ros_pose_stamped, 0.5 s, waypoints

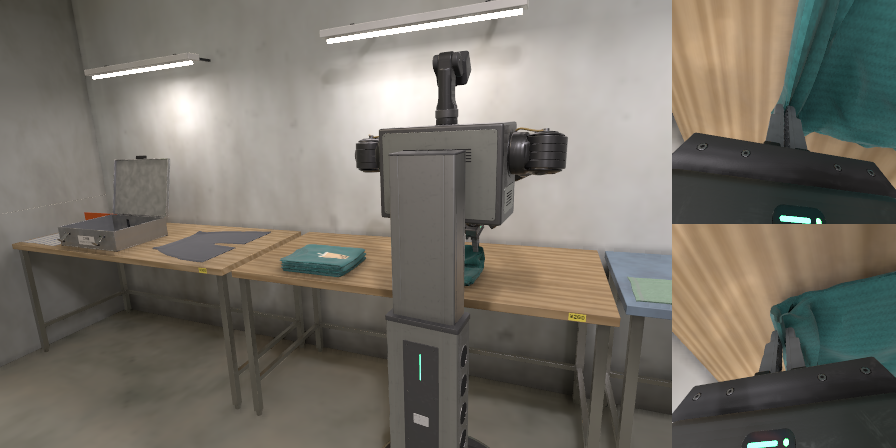R 597 51 97, 28 -1 -96, -96 2 -28, 7. L 602 269 95, 28 0 -96, -96 3 -28, 4. Base. Camera -1199 -413 646, 82 53 -23, 54 -84 -6
right_pose: {position: {x: 0.5969, y: 0.0510, z: 0.0965}, orientation: {x: -0.691, y: 0.709, z: -0.099, w: 0.098}}
right_gripper: {position: 0.0074}
left_pose: {position: {x: 0.6015, y: 0.2694, z: 0.0953}, orientation: {x: -0.691, y: 0.709, z: -0.097, w: 0.101}}
left_gripper: {position: 0.0036}
base: {forward: 0.0000, left: 0.0000, turn_left: 0.000}

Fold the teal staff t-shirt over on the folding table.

right_pose: {position: {x: 0.6392, y: 0.0511, z: 0.0479}, orientation: {x: -0.686, y: 0.704, z: -0.129, w: 0.131}}
right_gripper: {position: 0.0041}
left_pose: {position: {x: 0.6444, y: 0.2694, z: 0.0483}, orientation: {x: -0.687, y: 0.703, z: -0.133, w: 0.130}}
left_gripper: {position: 0.0002}
